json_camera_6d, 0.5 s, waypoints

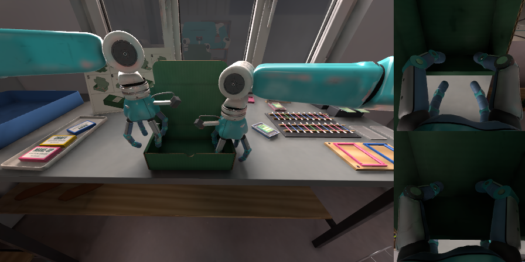R 98 63 407, 4 82 58, 69 -44 58, 70, tips 0 -42 123, 42 0 123, 0 42 123, -42 0 123. L -134 19 382, 5 82 58, 70 39 -60, 62, tips 0 38 122, 38 0 123, 0 -37 123, -37 0 123. Base. Head 0 35. Camera 1042, 0 -82 -57
{"right": {"position": [0.098, 0.063, 0.407], "rotation": [-0.726, -0.371, 0.579, 0.686, -0.445, 0.576], "gripper": 0.070, "thumb": [0.000, -0.042, 0.123], "index": [0.042, 0.000, 0.123], "middle": [0.000, 0.042, 0.123], "ring": [-0.042, 0.000, 0.123]}, "left": {"position": [-0.134, 0.019, 0.382], "rotation": [0.713, -0.431, 0.553, 0.700, 0.385, -0.601], "gripper": 0.062, "thumb": [0.000, 0.038, 0.122], "index": [0.038, 0.000, 0.123], "middle": [0.000, -0.037, 0.123], "ring": [-0.037, 0.000, 0.123]}, "base": [0.000, 0.000, 0.000], "head": [-0.001, 0.611]}

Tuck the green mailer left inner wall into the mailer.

{"right": {"position": [0.099, 0.067, 0.408], "rotation": [-0.725, -0.362, 0.585, 0.686, -0.445, 0.575], "gripper": 0.070, "thumb": [0.000, -0.042, 0.123], "index": [0.042, 0.000, 0.123], "middle": [0.000, 0.042, 0.123], "ring": [-0.042, 0.000, 0.123]}, "left": {"position": [-0.160, 0.011, 0.368], "rotation": [0.713, -0.401, 0.575, 0.701, 0.407, -0.586], "gripper": 0.069, "thumb": [0.000, 0.042, 0.123], "index": [0.042, 0.000, 0.123], "middle": [0.000, -0.041, 0.123], "ring": [-0.042, 0.000, 0.123]}, "base": [0.000, 0.000, 0.000], "head": [-0.001, 0.611]}
